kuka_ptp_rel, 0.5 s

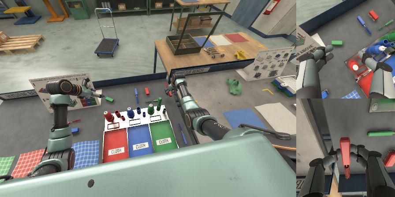R joints 31 7 59 8 -80 -95, 621 -301 74, 18 1 -98, -2 100 1, 17, tips 0 -17 145, 12 17 146, -12 17 146. L joints 17 19 106 37 -93 65, 575 254 249, 43 -31 -85, -58 -82 0, 61, tips 0 40 145, 12 -38 146, -12 -39 146. Torso joints 879. Base. Head -10 56. Camera 125 -12 788, 55 -10 -83, -17 -99 0

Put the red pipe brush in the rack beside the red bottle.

R: PTP_REL {A1 -6.98, A2 3.38, A3 18.56, A4 7.22, A5 -3.90, A6 19.53}
R: GRIP(2.1)
L: PTP_REL {A1 0.04, A2 -0.01, A3 -0.09, A4 0.00, A5 0.01, A6 -0.03}
L: GRIP(61.7)
